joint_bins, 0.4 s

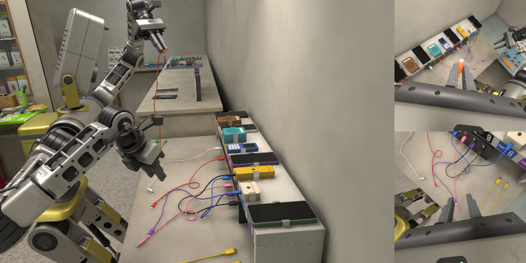R joints 141 95 -109 129 113 -89 -9, 325 -302 225, 31 36 -88, 76 -65 0, 30. L joints 132 41 -66 89 120 -96 15, 363 114 512, 41 -53 -74, -80 -60 0, 11. Torso joints 331. Base. Camera 393 -988 610, 7 93 -37, 99 -10 -6

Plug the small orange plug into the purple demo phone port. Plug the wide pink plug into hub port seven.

128 136 131 123 132 119 108 69 128 125 127 127 126 129 129 0 128 128 128 128
